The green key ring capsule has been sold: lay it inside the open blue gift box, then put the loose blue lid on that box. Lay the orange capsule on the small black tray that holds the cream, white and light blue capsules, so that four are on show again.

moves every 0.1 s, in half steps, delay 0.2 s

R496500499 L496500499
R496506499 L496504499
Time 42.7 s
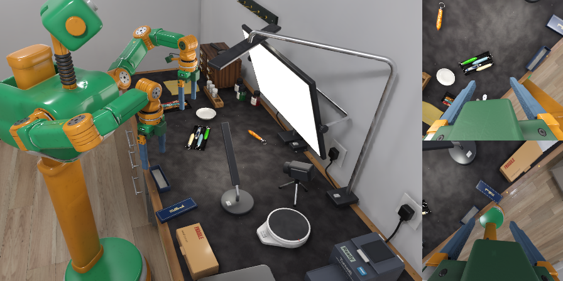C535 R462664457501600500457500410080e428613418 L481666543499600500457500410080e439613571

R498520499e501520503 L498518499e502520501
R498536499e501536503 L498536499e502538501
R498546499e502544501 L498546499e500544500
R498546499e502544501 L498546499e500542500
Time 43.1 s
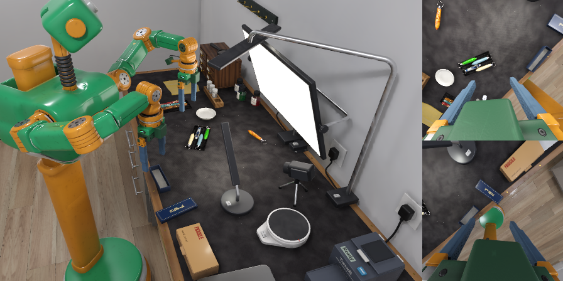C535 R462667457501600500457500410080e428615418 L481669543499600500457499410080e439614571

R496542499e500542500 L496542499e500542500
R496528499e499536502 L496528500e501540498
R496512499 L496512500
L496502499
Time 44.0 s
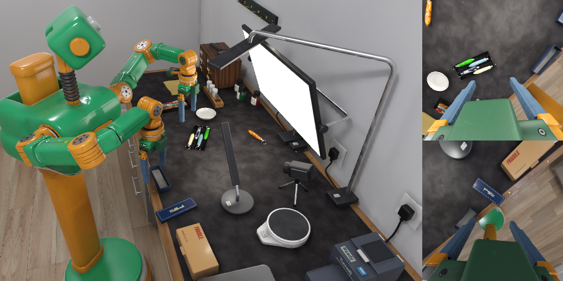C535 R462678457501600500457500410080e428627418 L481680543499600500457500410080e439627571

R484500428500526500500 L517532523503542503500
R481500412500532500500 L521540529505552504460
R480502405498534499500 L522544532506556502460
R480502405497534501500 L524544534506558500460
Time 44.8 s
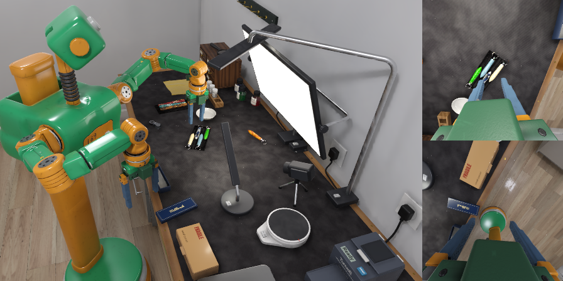C535 R456678427502600501427502432080e414630399 L489694553496600505412499452032e444635571

R480500410497534501500 L533536544507556498500
R481500412496534500500 L537534550507554498500
R484500428496526500500 L533524544507540498500
R487500448497518501500 L525512535505526498500
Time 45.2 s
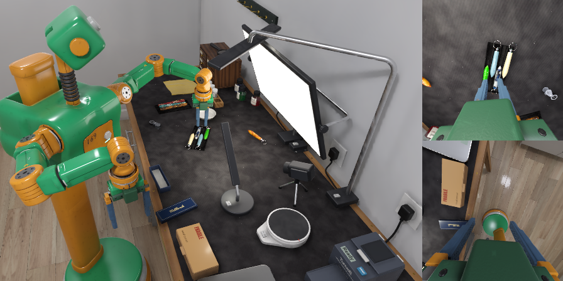C535 R452678407501600501412502453080e404632392 L495703562499599511400499493021e447641570

R491500471497510501500 L514504520503514497500
L505500508503506497500
L499500502
hold
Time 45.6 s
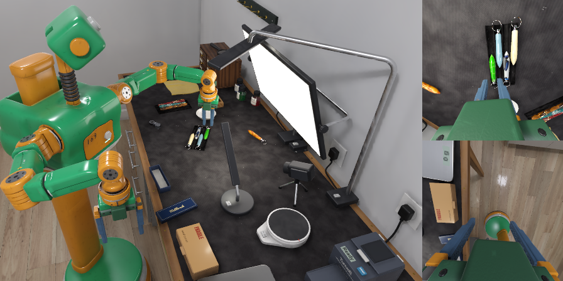C535 R450678395501600500406501466080e400633390 L501707569501599513401500515021e449646569

L497500501
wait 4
L496498499
R496500499 L494498498
L494498500
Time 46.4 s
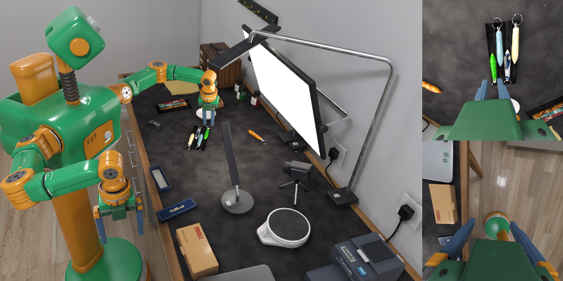C535 R450678395501600499406500466080e401633391 L501707569502599514401500516021e449646569

hold
hold
hold
L496502499
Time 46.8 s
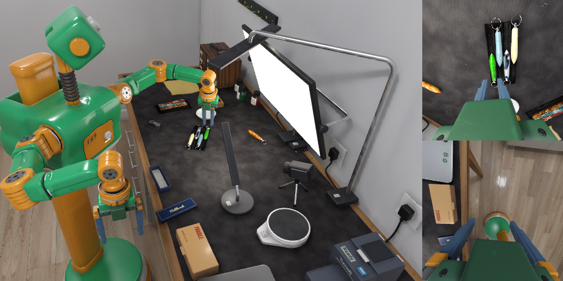C535 R450678395501600499406500467080e400633390 L501707569502599514401500516021e449645570

L494506498
L494508498
L494510498
L495510496
L495510496
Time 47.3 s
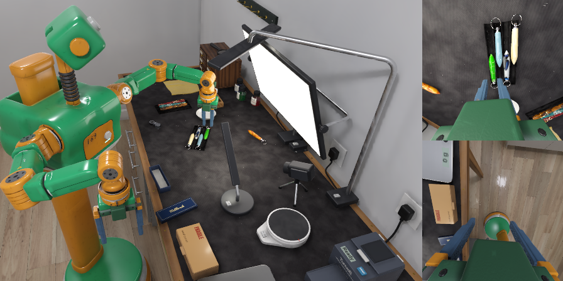C535 R450678395501600499406500466080e400633390 L501708569502599514401500516021e449645570

L494510498
L494510498
L494508498
L496508499
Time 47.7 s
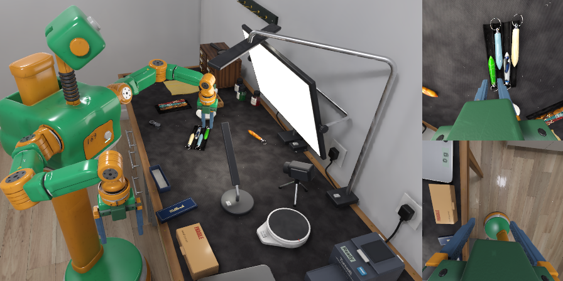C535 R450678395501600499406500467080e400633390 L500711569502599514401500516021e449645570

L496510499
L495510496
L495510496
L497510497
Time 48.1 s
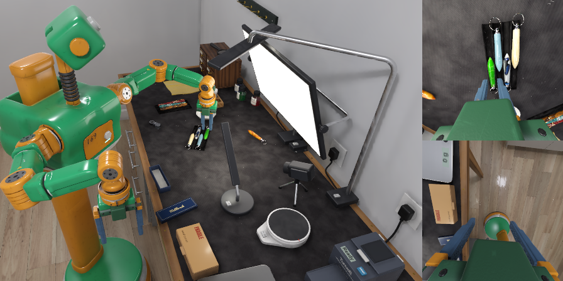C535 R450678395501600499406500467080e400633390 L500713569502599514401500516021e449645570

L498510495
L498508495
L495508496
L495510496
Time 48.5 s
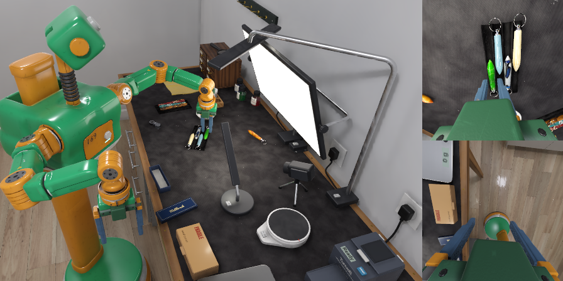C535 R450678395501600499406500467080e400633390 L500716568502599514401500516021e449646570

L498508495
L498508495
L497510497
L498498499
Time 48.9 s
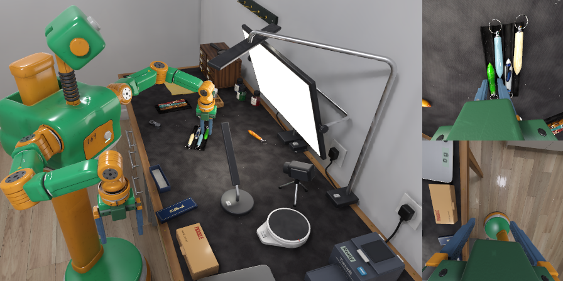C535 R450678395501600499406500466080e400633390 L499718567502599514401500516021e449647570

hold
L497500501
hold
hold
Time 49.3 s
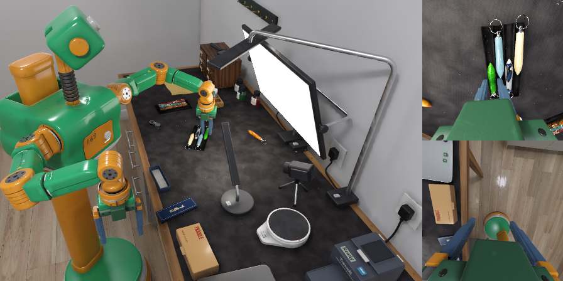C535 R450678395501600499406500467080e401633390 L500718567502599514401500516021e449647569

hold
hold
L498498499500500500497
hold
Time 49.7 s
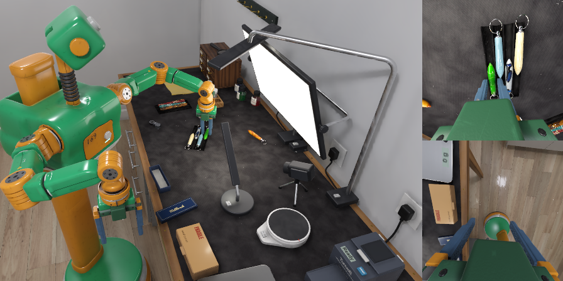C535 R450678395501600499406500467080e400633390 L499718567502599514401500516021e449647570

L496498499500500500497
hold
L498500499500500500497
hold
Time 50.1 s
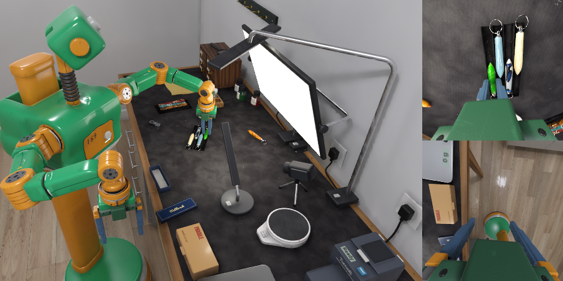C535 R450678395501600499406500466080e400633390 L499718567502599514401500516015e449647570

hold
hold
L493476491498512499500
L490452481498524499500
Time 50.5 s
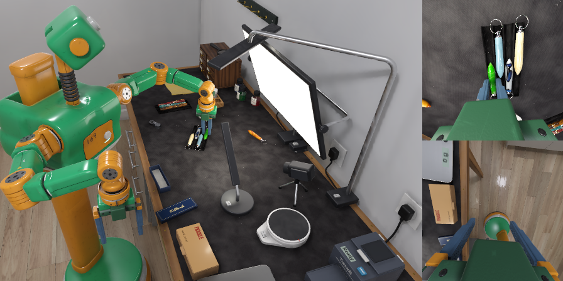C535 R450678395501600499406500467080e400633390 L499718567502599514401500516015e449648569

L484442473498534499500
L479440465497542501500
L474454454496550505500
L471470445493558506500
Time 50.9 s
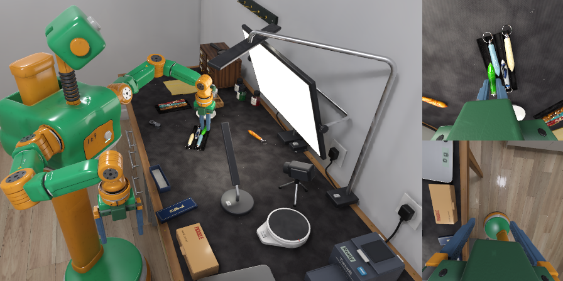C535 R450678395501600499406500467080e400633390 L497708562505599512406501535015e447640570

L469484440493564506500
L470494438495564507500
L468498437495562507500
L468498437495562507500
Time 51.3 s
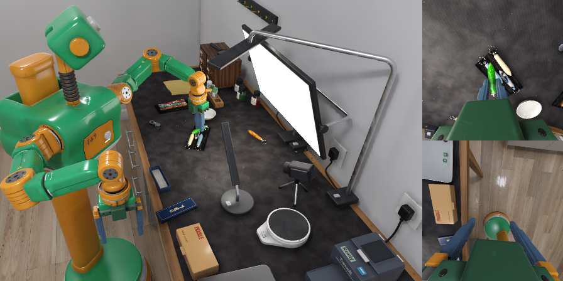C535 R450678395501600499406500467080e401633391 L492702550505600507431499572015e444634571

L468496435495564507500
L468496435495564507500
L468498437497562508500
L466498436497564508500
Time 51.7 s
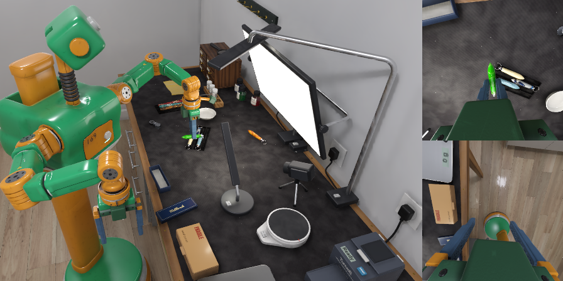C535 R450678395501600499406500466080e400633390 L485702536503600503472498596015e446638571

L468498437499562508500e544576463
L470498438499562508500e548546451
L468498435501564509500e548526450
L468498435501564509500e547514449
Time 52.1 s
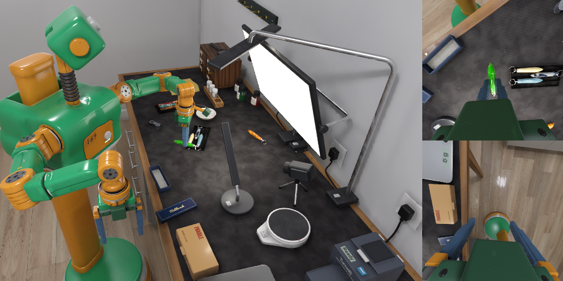C535 R450678395501600499406500467080e400633390 L479701523498600502518499598015e454655566

L468496435500564506500e543506446
L468498435500564506500e541498441
L467502434502562507500e541492436
L467504434502560505500e537486435
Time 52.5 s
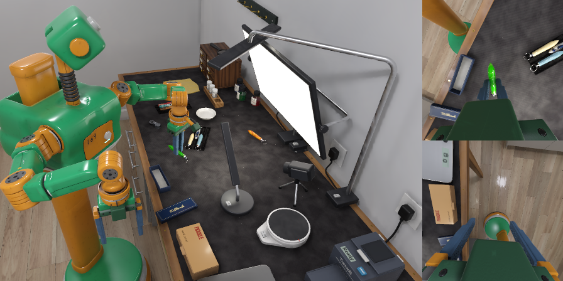C535 R450678395501600499406500466080e400633390 L472701509495600505562499578015e464659554

L473502447502548505500e528486442
L480502463500534504500e517486459
L490502481499518502500e508490484
L496500494e503488497
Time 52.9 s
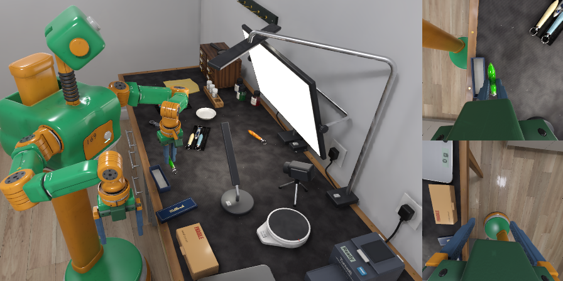C535 R450678395501600499406500467080e400633390 L466701497494599511588500548015e472656540

Le501488503
L497500501497500501500
hold
hold
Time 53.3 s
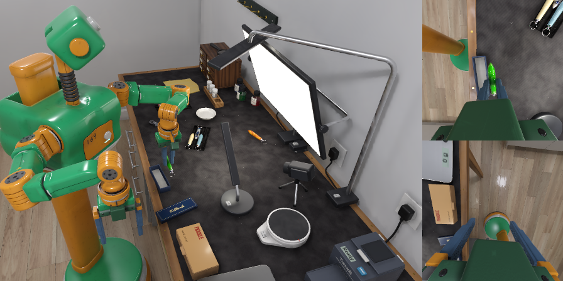C535 R450678395501600499406500467080e400633390 L466701495494599511590500544015e473654538

hold
hold
L499500502
hold
L499500502
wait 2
L484502481501500498500e508488479
L469506463e513482460
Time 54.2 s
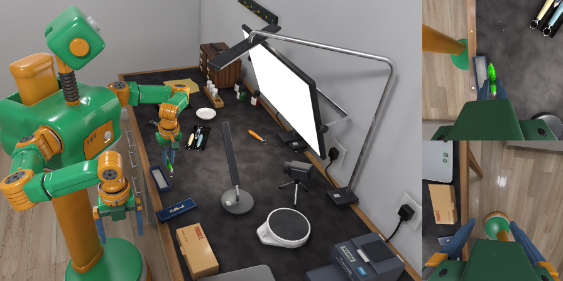C535 R450678395501600499406500467080e400633390 L466701495494599510590501543015e473653538

L469518463e510488461
L476532474500498500500e505500470
L485536488e500516487
L493534502e497518501
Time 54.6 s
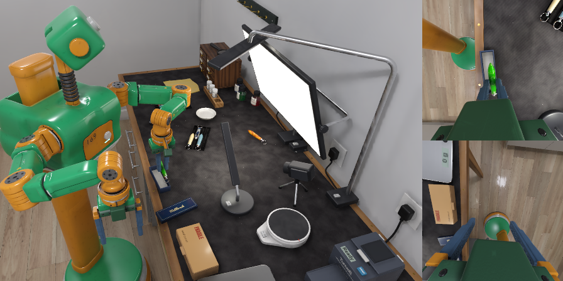C535 R449678395501600499406500467080e400633390 L461705489495599512590499543015e475651532

L494526511
L493516514
L494508511
hold
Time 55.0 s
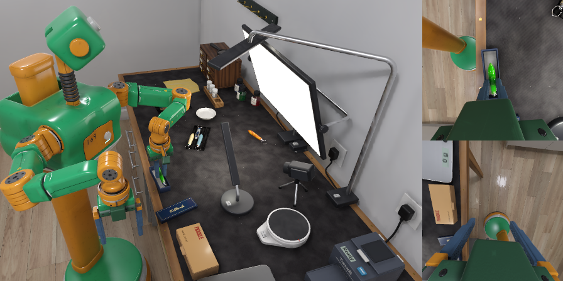C535 R450678395501600499406500467080e400633390 L459711489495599511590500544015e475654531

hold
hold
hold
hold
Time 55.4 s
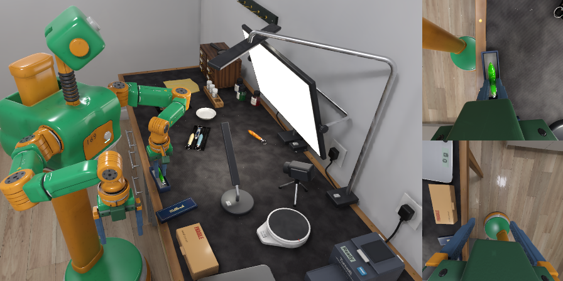C535 R450678395501600499406500467080e400633390 L459712490495599511590500544015e474654532

L497500503500500500497
L495504507
L495506509
L494506511
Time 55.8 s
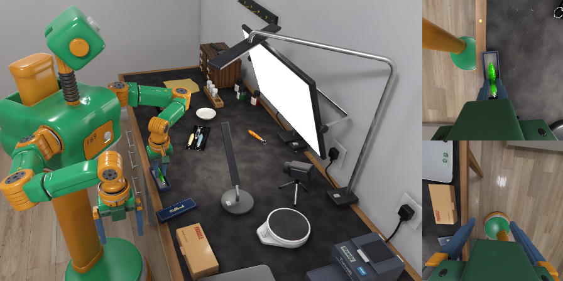C535 R450678395501600499406500466080e400633390 L458712490495599511590500544015e474654532

L494506511
L495508509
L495508507
L496510505
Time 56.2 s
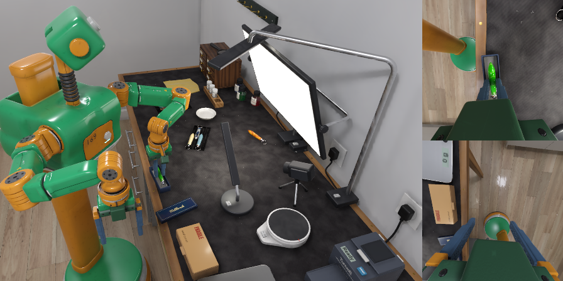C535 R450678395501600499406500467080e400633390 L457713492495599511590500544015e474655534

L497500501
hold
hold
hold
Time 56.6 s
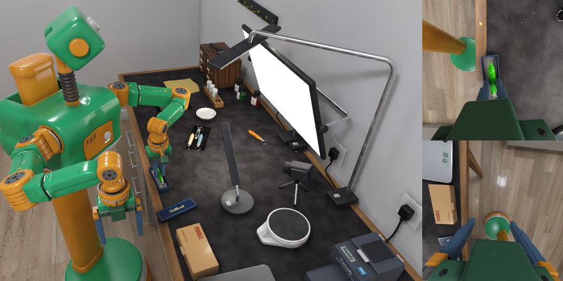C535 R449678395501600499406500467080e400633390 L457714492495599511590500544015e474655535

hold
hold
L499500502500500500509
hold
L497500501
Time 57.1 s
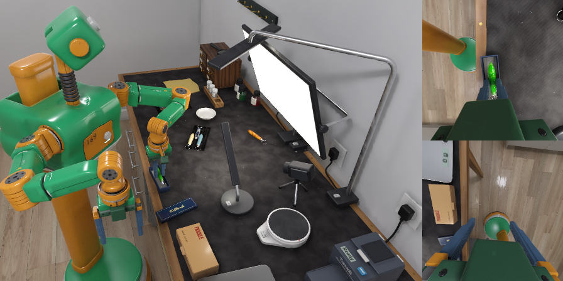C535 R450678395501600499406500466080e400633390 L457714492495599511590500544015e474655535

hold
L498490499498494499503
L501470496498482499500
L507464488499466497514
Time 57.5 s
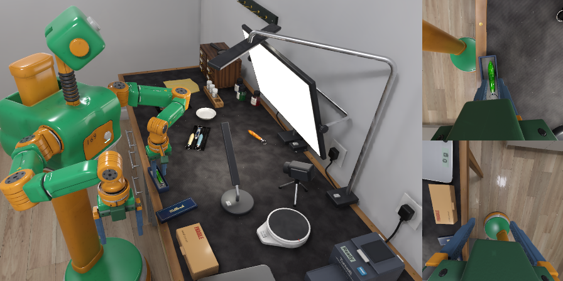C535 R450678395501600499406500467080e400633390 L457713492495599511589500545027e474655535

L514476473497448497500
L518492462497438497513
L522498459497436497500
L522500457495436496508
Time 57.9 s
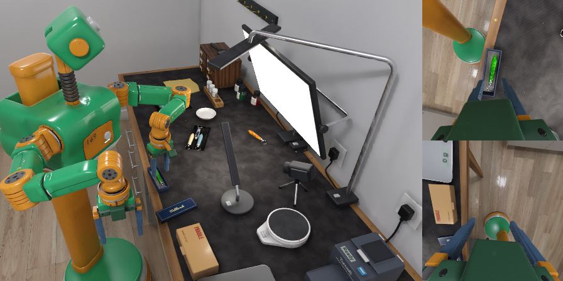C535 R449678395501600499406500467080e400633390 L459708488493599508572499570051e474653533

L522500457496436494500
L522498457496436492500
L522498457496436492500
L522500457498436495500
